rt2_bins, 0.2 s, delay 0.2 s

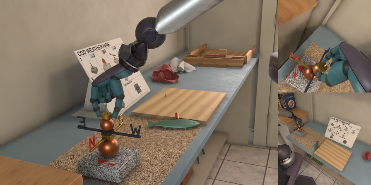R 653 169 966, 3 8 -100, 94 -34 1, 17, tips 17 26 124, 15 70 125, 7 45 69, -10 41 62, -21 40 56. Base. Camera 557 988 1257, 1 -96 -28, -100 0 -3

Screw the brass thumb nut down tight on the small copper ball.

0 128 128 128 128 128 128 246 129 132 128 128 124 127 128 128 128 128 128 128 128 128 128 128 128 128
